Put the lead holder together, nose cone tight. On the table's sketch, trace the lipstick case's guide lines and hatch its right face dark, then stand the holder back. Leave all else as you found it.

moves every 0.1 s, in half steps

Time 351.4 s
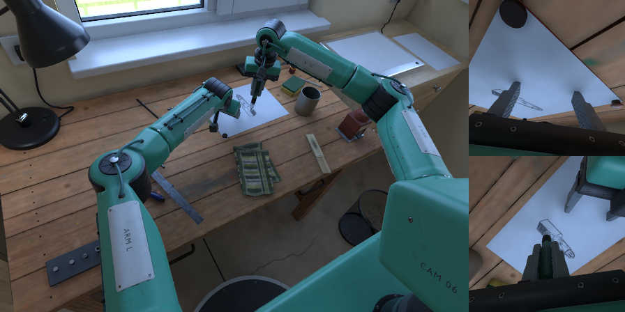C553 R542653432500600500400500502014e622608386 L519672426522582553408500538079e463619316

hold
R502504500
R503504505
R507504507
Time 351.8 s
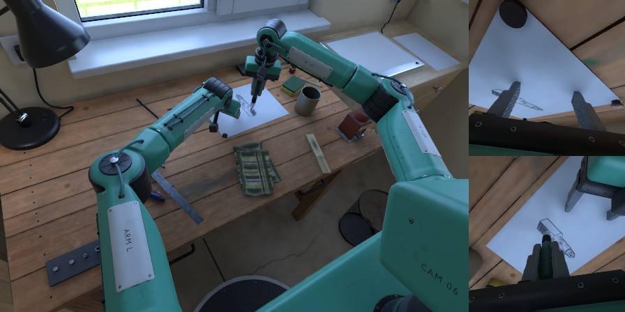C553 R542653432500600500400500502014e622608386 L519672426522582553408500538079e463619316

R509504509
R509504509
R507504507
R507504507
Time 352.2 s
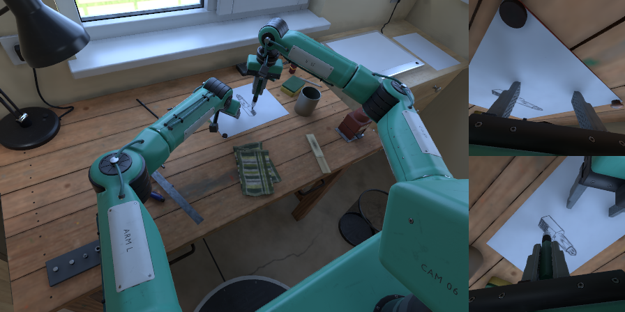C553 R543653434499600500400499502014e623608386 L519672426522582553408500538079e463619316

R509504509
R509504509
R507504507
R504502503
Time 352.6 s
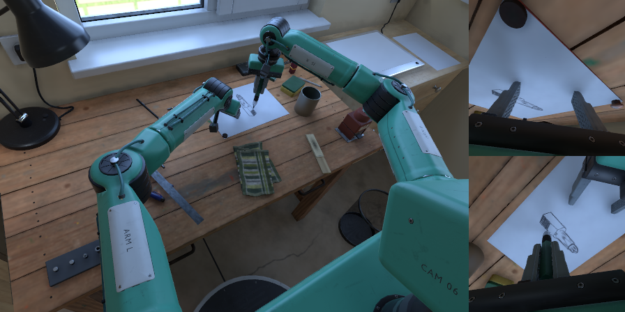C553 R545653436499600500400499502014e623608386 L519672426522582553408500538079e463619316

R500500500
R499496496
R492494489
R484496483
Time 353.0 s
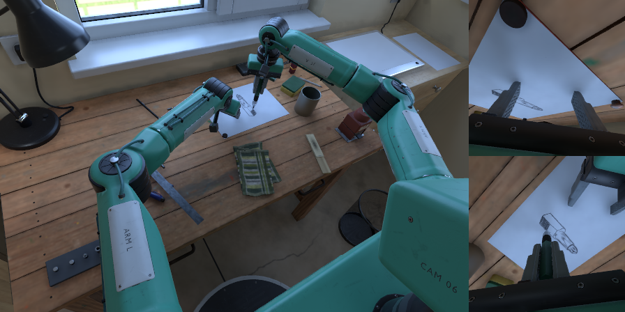C553 R543653434500600500400500502014e623608386 L519672426522582553408500538079e463619316

R485498481
R491500482
R496504489
R499506496
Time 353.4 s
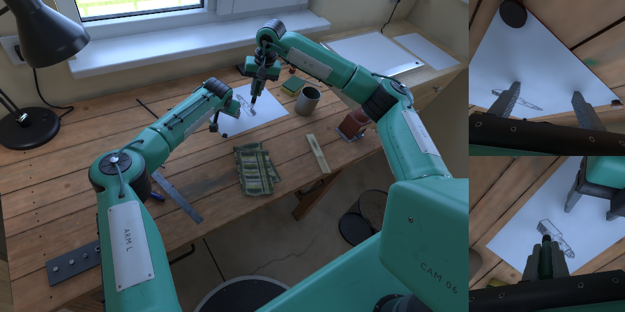C553 R542653432500600500400500502014e622608386 L519672426522582553408500538079e463619316

hold
R502506500
R503506505
R507506509
